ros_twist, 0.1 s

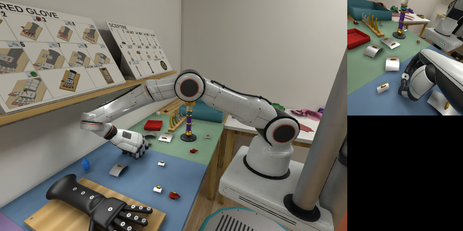R 627 206 778, 22 -26 -94, -77 -64 0, 9, tips 25 44 154, 25 87 156, 9 61 101, -14 57 90, -30 56 81. Base. Camera 39 668 1281, 55 -75 -37, -81 -59 0

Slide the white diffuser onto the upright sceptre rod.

twist: {linear: {x: -0.024, y: -0.015, z: 0.019}, angular: {x: -0.01, y: -0.04, z: 0.04}}
gripper: {position: 0.000}
thumb: {thumb_x: -0.002, thumb_y: -0.027, thumb_z: 0.013}
index: {index_x: -0.003, index_y: 0.021, index_z: 0.016}
middle: {middle_x: 0.000, middle_y: -0.003, middle_z: -0.013}
ring: {ring_x: 0.000, ring_y: 0.004, ring_z: -0.014}
little: {little_x: 0.000, little_y: 0.000, little_z: -0.009}
cmd_vel: {linear: {x: 0.000, y: 0.000}, angular: {z: 0.00}}
